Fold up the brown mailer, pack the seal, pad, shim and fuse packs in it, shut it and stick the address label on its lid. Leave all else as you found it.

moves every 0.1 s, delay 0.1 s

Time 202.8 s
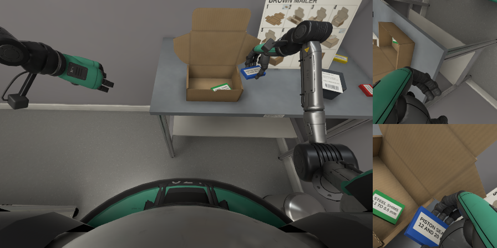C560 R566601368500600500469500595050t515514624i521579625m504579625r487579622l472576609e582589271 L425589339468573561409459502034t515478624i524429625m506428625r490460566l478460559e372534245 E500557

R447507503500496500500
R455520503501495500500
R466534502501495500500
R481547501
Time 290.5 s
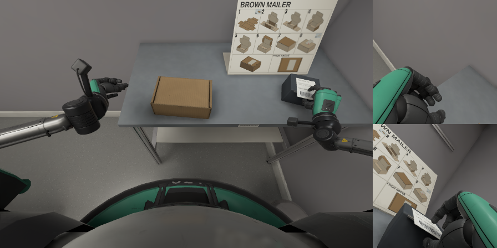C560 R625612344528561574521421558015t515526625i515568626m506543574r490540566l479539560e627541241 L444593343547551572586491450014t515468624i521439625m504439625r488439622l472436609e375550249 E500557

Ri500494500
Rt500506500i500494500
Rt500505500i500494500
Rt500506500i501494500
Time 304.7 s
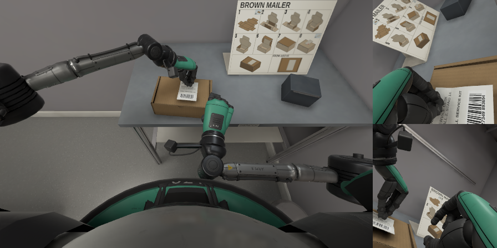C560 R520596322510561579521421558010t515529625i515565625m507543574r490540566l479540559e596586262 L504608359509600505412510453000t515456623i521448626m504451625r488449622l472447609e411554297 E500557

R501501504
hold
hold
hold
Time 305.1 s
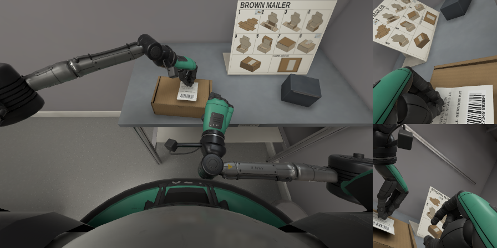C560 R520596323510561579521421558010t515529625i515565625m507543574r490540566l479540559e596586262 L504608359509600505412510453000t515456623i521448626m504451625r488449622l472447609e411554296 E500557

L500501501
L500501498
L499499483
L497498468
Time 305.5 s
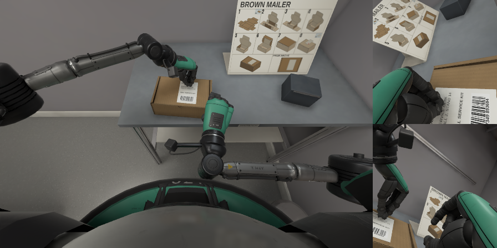C560 R520596322510561579521421558010t515529625i515565625m507543574r490540566l479540559e595586261 L504608357508600504412509453000t514456623i521448626m504451625r488449622l472447609e411553296 E500557

L497502473
L499507488
L500509498
L501510500
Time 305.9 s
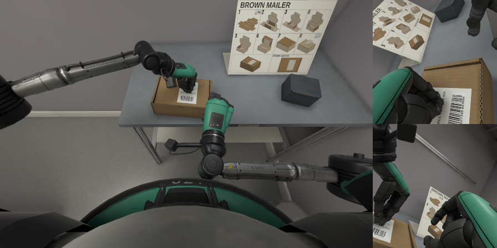C560 R520596323510561579521421558010t515529625i515565625m507543574r490540566l479540559e596586262 L503608350508600505412510453000t514456623i521448626m504451625r488449622l472447609e406554293 E500557

L500511500
hold
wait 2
L501505500
L500500497
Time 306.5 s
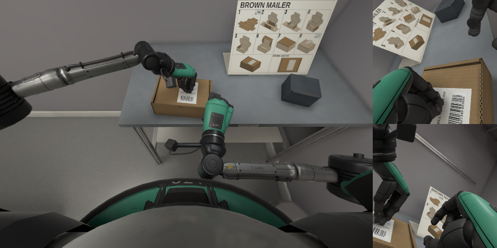C560 R520596323510561579521421558010t515529625i515565625m507543574r490540566l479540559e596586262 L503608350509599505412510453000t514455623i521448626m504451625r488449622l472447609e406554293 E500557

L499498482
L497497468e484496490
L497501473
L498506488
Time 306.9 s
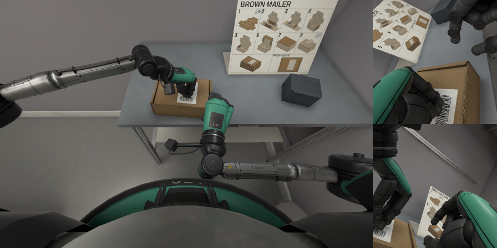C560 R520596322510561579521421558010t515529625i515565625m507543574r490540566l479540559e596586261 L502608340508600504412509453000t514456623i521448626m504451625r488449622l472447609e402553290 E500557

L500509499
L500509502
hold
L500509501
hold
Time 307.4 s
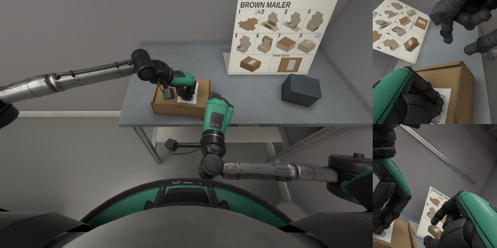C560 R520596322510561579521421558010t515529625i515565625m507543574r490540566l479540559e596586262 L502609340509600505412510453000t514456623i521448626m504451625r488449622l472447609e401554290 E500557

hold
R506499501t500494500i500506500 L500500501
R512497500t500488500i500512500 L499489501t502489496i499508497
R515495499t500486500i500514500 L496471502t501499499i500500499m500494500r499492501l499493501
R514494498 L489458502t501518502i500485502m499482502r499482501l498483502
R514494497 L477459502t501529501i501474500m500471501r500473500l500474500
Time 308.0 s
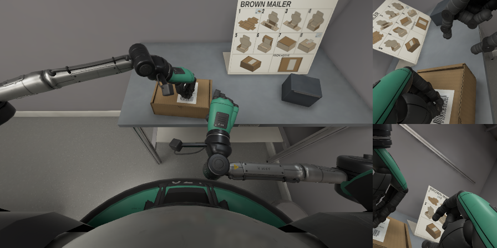C560 R524595322510561579521422558026t515519625i515576625m507543574r490540566l479540559e599584259 L501604339508600504412509453000t514456623i521447626m504449625r487447622l472445610e400551289 E500557

R514495498 L466468503t500529501i500474500m501479500r501481499
R514495499 L459476504i500484498m501485499r501490499l501489499
R514495499 L456480505r500494499l501494499e476486477
R514495499 L454482505l501496499e478487476
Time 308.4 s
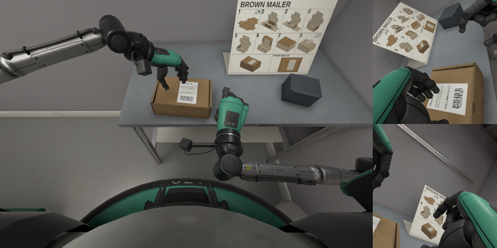C560 R530593321510561579521421558033t515514625i515580625m507543574r490540566l479540559e605580257 L489590341508600505412509453050t515486624i521420626m504422625r488422622l472420610e392545284 E500557

R513496498 L458484505m500499500e481489478
R509498499 L473491502
L490496501
R501499501 L499499501
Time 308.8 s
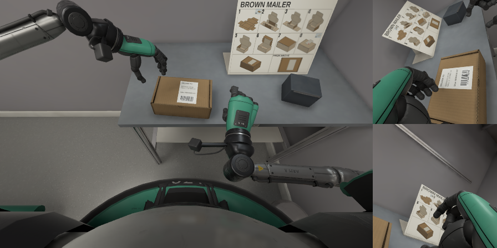C560 R535591321510561579521422558033t515514625i515580625m507543574r490540566l479540559e610576255 L473583343508600505412510453055t515488624i521418625m504418625r487418621l472416609e384541275 E500557

hold
hold
hold
R499499498
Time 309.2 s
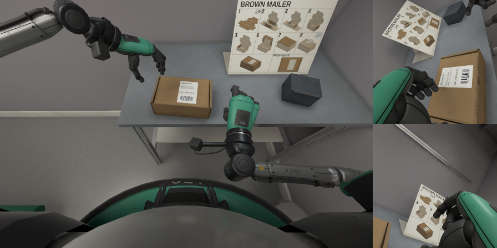C560 R535591321510561579521421558033t515514625i515580625m507543574r490540566l479540559e610576255 L472583343508600504412509453055t515488624i521418625m504418625r487418621l472416609e384541275 E500557

R499499498
R499499498
hold
hold
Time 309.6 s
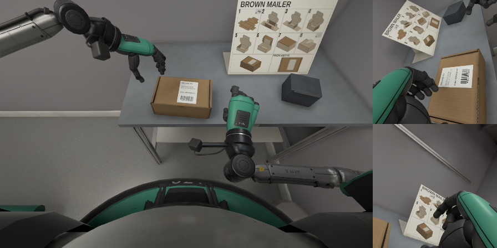C560 R535591320510561579521421558033t515514625i515580625m507543574r490540566l479540559e609576255 L472583343508600504412509453055t515488624i521418625m504418625r487418621l472416609e384541275 E500557

hold
hold
hold
hold
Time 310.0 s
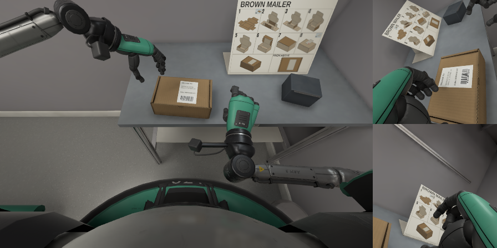C560 R535591320510561579521421558033t515514625i515580625m507543574r490540566l479540559e609576255 L472583343508600504412509453055t515488624i521418625m504418625r487418621l472416609e384541275 E500557

R500500500
hold
hold
hold
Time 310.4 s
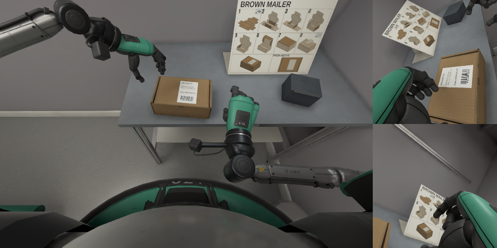C560 R535591320510561579521421558033t515514625i515580625m507543574r490540566l479540559e609576255 L472583343508600504412509453055t515488624i521418625m504418625r487418621l472416609e384541275 E500557

done
